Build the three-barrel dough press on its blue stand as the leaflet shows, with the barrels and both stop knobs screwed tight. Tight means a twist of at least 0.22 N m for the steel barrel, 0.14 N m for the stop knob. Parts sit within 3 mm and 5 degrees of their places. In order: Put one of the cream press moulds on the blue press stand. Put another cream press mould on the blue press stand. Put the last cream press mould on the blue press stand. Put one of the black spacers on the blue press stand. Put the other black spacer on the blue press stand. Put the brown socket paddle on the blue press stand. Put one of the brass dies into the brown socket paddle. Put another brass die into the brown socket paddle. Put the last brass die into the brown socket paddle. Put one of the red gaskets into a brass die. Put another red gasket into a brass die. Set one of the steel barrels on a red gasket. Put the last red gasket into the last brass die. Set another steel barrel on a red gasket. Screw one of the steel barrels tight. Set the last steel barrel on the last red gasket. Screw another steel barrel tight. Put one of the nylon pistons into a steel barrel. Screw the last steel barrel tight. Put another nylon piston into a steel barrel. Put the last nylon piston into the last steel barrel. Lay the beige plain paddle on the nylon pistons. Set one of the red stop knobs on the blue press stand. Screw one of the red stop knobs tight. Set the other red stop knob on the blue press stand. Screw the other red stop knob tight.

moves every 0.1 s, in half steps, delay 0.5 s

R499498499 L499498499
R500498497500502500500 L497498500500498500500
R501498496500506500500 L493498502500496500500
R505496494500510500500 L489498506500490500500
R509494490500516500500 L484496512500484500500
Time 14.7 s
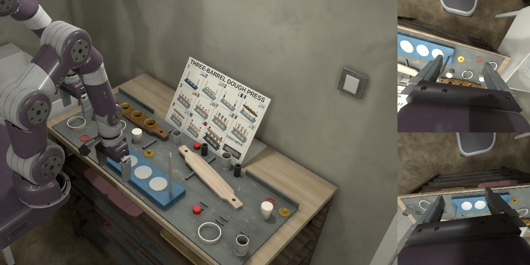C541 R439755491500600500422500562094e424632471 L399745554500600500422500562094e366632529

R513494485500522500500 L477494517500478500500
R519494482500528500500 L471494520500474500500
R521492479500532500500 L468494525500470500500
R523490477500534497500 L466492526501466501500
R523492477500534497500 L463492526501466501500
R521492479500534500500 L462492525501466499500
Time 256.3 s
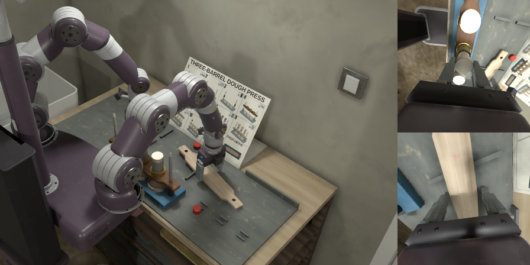C541 R516805539497600504580500560078e494688508 L455760537500600500569500572040e412650524

R498502499 L497514497
R498500499500500500497 L498512499
L498508499
L498506499
L498504499
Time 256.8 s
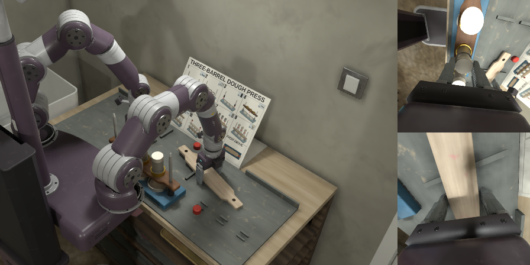C541 R516809539497600504580500560078e495692509 L455766537500600500569501572040e416653526

hold
L497500500
R497498500498500499478 L497500500500498500510
hold
L498498499
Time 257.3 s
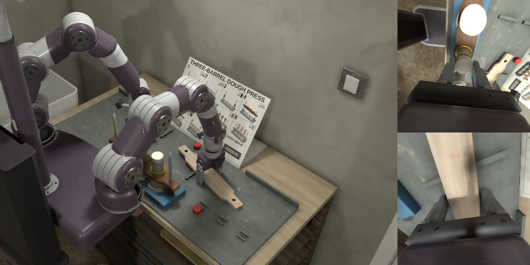C541 R516809539496600504580500560076e495692509 L455769537500600500569500572040e417654526

R498498499
hold
hold
hold
hold
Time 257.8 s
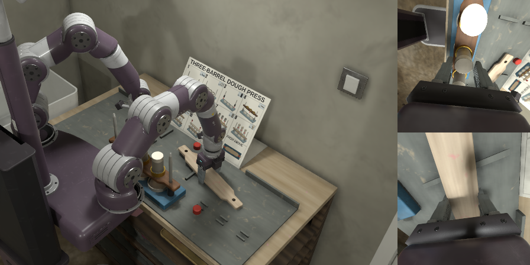C541 R516809539497600504580500560059e495692510 L455770537500600500569501573050e418655526

L497498500
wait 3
R498492499 L497492497
R498486499 L497482497
R498476499 L497468500
R497468500 L496458505
R497456500 L495454517
R493448499500498500500 L495458536
R487440499500496500500 L493468563
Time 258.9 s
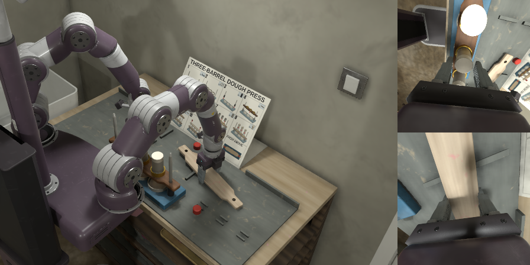C541 R516808539497600504580500560059e495691509 L455768537500600500569501573050e416654526

R477434501498496499500 L490480581
R469430505498494499500 L486486589
R463430505498492499500 L480490589502496501500
R460428503497490500500 L467492583503488500500
R460428503496490499500 L455496575503478500500
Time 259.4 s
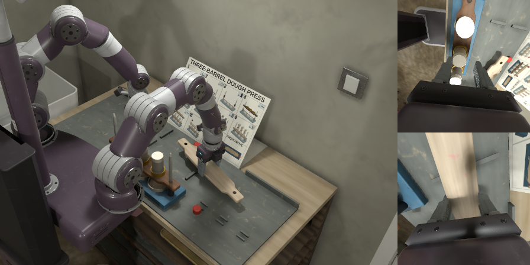C541 R515796539497600504579500561059e492681507 L454757545500600499569501573050e410649528

R460428503497490497500 L445498572503472500500
R459430504498490499500 L439500572503470500500
R459432504497492500500 L438502571502470501500
R459434504497492500500 L436502569502470501500
R451442505 L438500571502470501500
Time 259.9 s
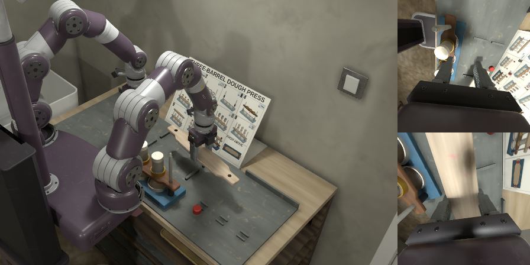C541 R507780540499600503575499566059e484669503 L449755566500600499564501577050e408650536

R441448507500496500500 L438500571502470501500
R435454510 L438500571503468503500
R431460509 L439500569503468503500
R431464506499500502500 L442498566503472500500
R431470500 L446500559502474501500
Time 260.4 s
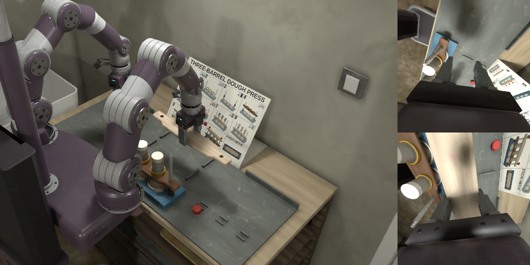C541 R496762541501600501569499572059e473656498 L433755586501600499541501591050e402650545

R432480493 L455500548502478501500
R434490484 L466500539502482501500
R439494481 L478500526502488501500
R444498482 L487498515502492501500
R452500485 L493498505
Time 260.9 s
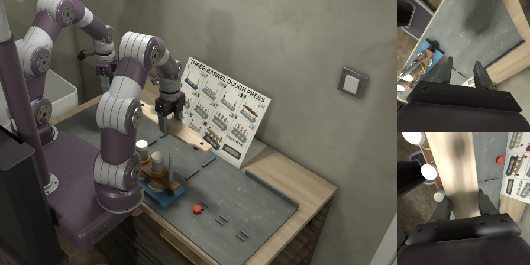C541 R478751543501600500569499573059e462649493 L416755604501600499514501599050e395653555

R458502487
R465504488 L500498497
R474504490
R483508493
R491510495
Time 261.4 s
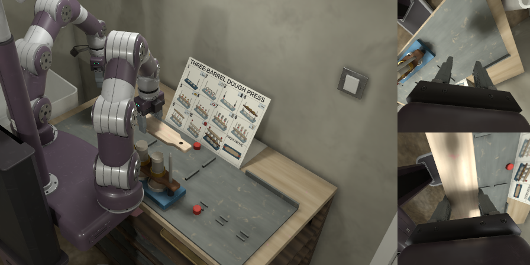C541 R461749539501600500569499573059e453645488 L409756613500600499501501600050e391656561

R498510496
R500506497
hold
hold
hold
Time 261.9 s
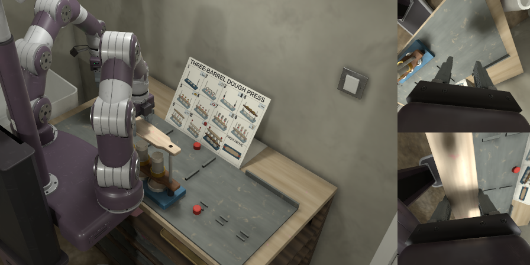C541 R454752538501600500569500573059e451646488 L409756613500600499501501600050e391656561

hold
hold
L503498497
hold
L501496496
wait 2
R500500497
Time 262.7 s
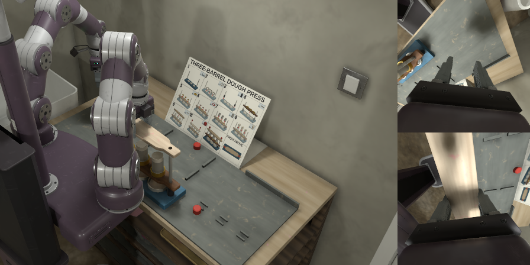C541 R454753538500600500569500573059e451646488 L409756613500600499501501600050e391656561

R501502498
R503504497
R503508497
R501510496502500501500
R500512497
R500512497
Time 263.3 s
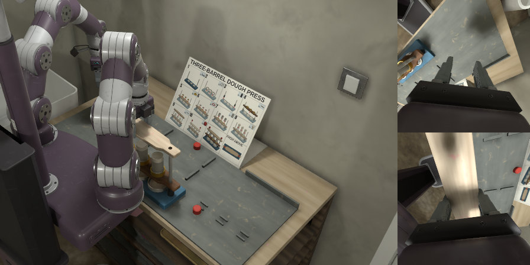C541 R454753538500600500569500573059e451646489 L409755613500600499501501600050e392656561

R500512497
R500512497
R500510497
R500510497
R500508497
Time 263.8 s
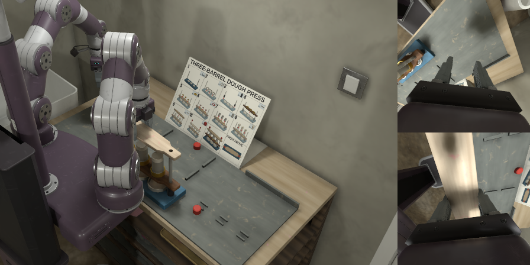C541 R455756538500600501569500573059e451647490 L409755613500600499501501600050e392656561

R500506497
R500502497
R500500497
hold
hold
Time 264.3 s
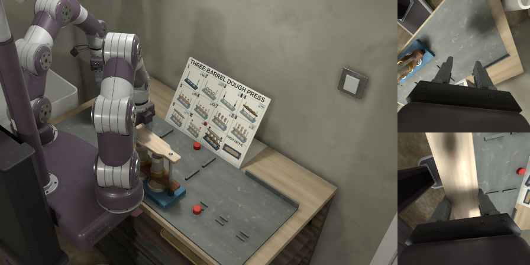C541 R455760538500600501569500573059e452649493 L409755613500600499501501600050e392656561

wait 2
R500500497
R500504497
R500508497
R501512496
R501514496
R500514497
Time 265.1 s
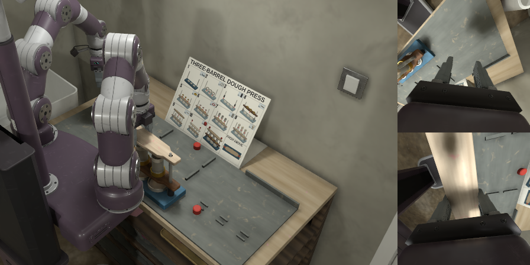C541 R455761538500600501569500573059e452650493 L409755613500600499501501600050e392656561

R500512497501500498500
R500510497
R501508496
R500506497
R500504497
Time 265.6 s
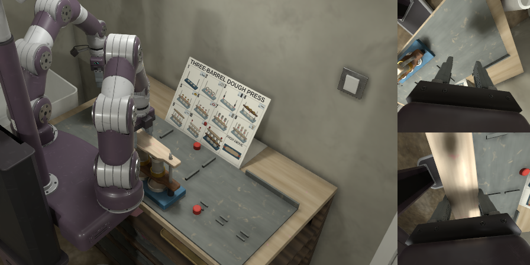C541 R455765538500600501569500573059e452652496 L410755613500600499501501600050e392656561

R501502498500500500520
hold
hold
R500498497
hold
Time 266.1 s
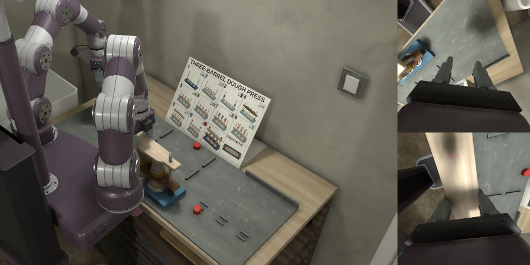C541 R455768537500600501569499573059e452653497 L409755613500600499501501600050e392656561

hold
R500492497
R500482497
R500468497
R500460497
R506456502500496500500
R513458509500490500494
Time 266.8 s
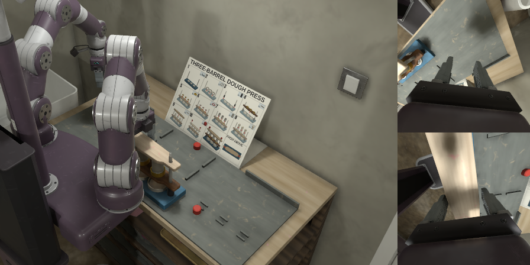C541 R455768537500600501569499573079e452653497 L409755613500600499501501600050e392656561

R527476521500480500500 L501498498
R539496532497472500494
R548508537497468500500
R548510539500466500494
R546512538503466500500
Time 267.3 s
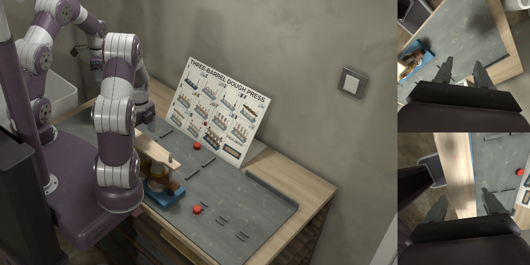C541 R456757539500600501566499575075e452648492 L409755613500600499501501600050e392656561

R546512535501466498497
R546516535501464498500
R543522535500464500500
R540528533500466500500
R537534530501466498496
